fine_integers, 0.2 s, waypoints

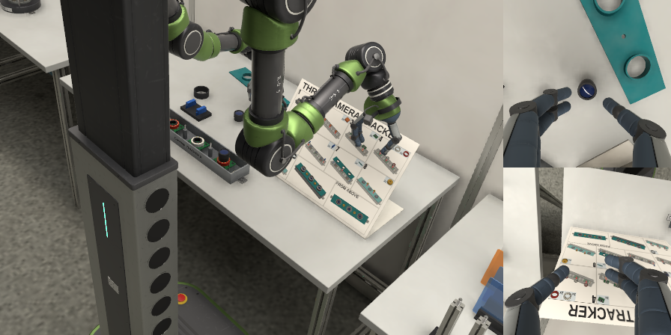R 444 -292 271, 0 0 -100, -22 97 0, 51, tips 0 -35 145, 12 34 146, -12 34 147. L 609 241 72, 0 0 -100, 71 -70 0, 46, tips 0 32 146, 12 -31 147, -12 -31 147. Base. Camera -641 -856 1123, 58 52 -63, 71 -70 8
44431,-29201,27095,3543,-31211,-10,5136,0,-3472,14514,1152,3365,14625,-1151,3383,14686,60948,24125,7157,-28960,-12097,-57,4563,0,3184,14555,1152,-3074,14654,-1151,-3105,14660,0,0,0

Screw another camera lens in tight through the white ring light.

44442,-29206,27099,3542,-31214,-10,5177,0,-3492,14517,1152,3391,14630,-1152,3445,14687,61158,24234,4260,-28963,-12112,-88,3736,0,2684,14555,1152,-2574,14654,-1151,-2605,14660,-10,-8,0
